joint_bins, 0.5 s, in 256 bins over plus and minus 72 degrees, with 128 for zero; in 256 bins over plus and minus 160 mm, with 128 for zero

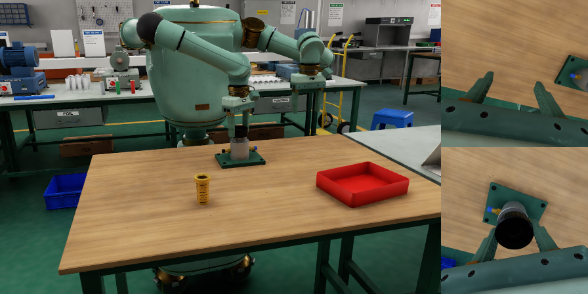R joints 104 -2 -117 81 -99 75 -151, 453 51 908, 0 1 -100, 49 -87 -1, 58. L joints 60 53 -49 109 123 -135 96, 454 298 965, 0 1 -100, 0 -100 -1, 75. Torso joints 331. Base. Camera 1519 -322 1243, -91 26 -33, 28 96 -1

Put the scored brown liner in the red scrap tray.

132 129 130 130 130 131 130 110 129 127 126 129 128 128 130 174 128 128 128 128
